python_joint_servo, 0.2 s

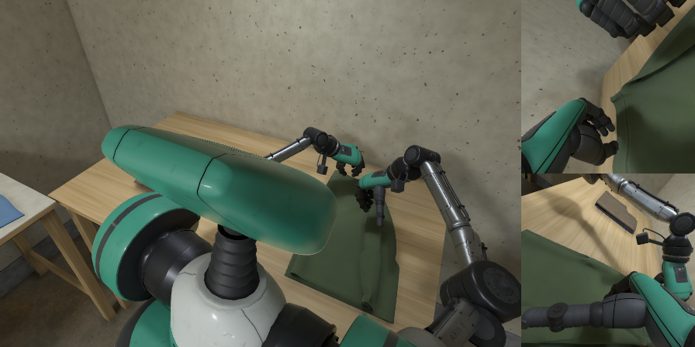R joints 94 22 -72 65 101 -80 -50, 597 -33 99, -2 -10 -99, 0 100 -10, 50, tips 103 -15 78, 21 50 123, 5 50 122, -12 50 118, -25 52 107. L joints 77 18 -47 54 64 -54 -47, 758 96 64, 38 6 -92, -48 87 -14, 15, tips 15 -32 125, 21 -62 126, 4 -61 126, -13 -62 122, -28 -64 109. Torso joints 178. Base. Camera -101 -194 762, 61 48 -63, 61 -79 -1
right.servo_j([1.634, 0.386, -1.264, 1.129, 1.764, -1.391, -0.866])
right.gripper.move(0.050)
right.move_thumb(0.103, -0.015, 0.078)
right.move_index(0.021, 0.050, 0.123)
right.move_middle(0.005, 0.050, 0.122)
right.move_ring(-0.012, 0.050, 0.118)
right.move_little(-0.025, 0.052, 0.107)
left.servo_j([1.349, 0.309, -0.814, 0.947, 1.121, -0.943, -0.825])
left.gripper.move(0.015)
left.move_thumb(0.015, -0.032, 0.125)
left.move_index(0.021, -0.062, 0.126)
left.move_middle(0.004, -0.061, 0.126)
left.move_ring(-0.013, -0.062, 0.122)
left.move_little(-0.028, -0.064, 0.109)
torso.move(0.178)
base.move(0.000, 0.000, 0.000)

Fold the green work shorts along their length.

right.servo_j([1.640, 0.283, -1.280, 0.949, 1.726, -1.373, -0.899])
right.gripper.move(0.048)
right.move_thumb(0.108, -0.014, 0.070)
right.move_index(0.021, 0.049, 0.123)
right.move_middle(0.004, 0.051, 0.122)
left.servo_j([1.346, 0.297, -0.804, 0.909, 1.170, -0.957, -0.919])
left.gripper.move(0.014)
left.move_thumb(0.015, -0.032, 0.124)
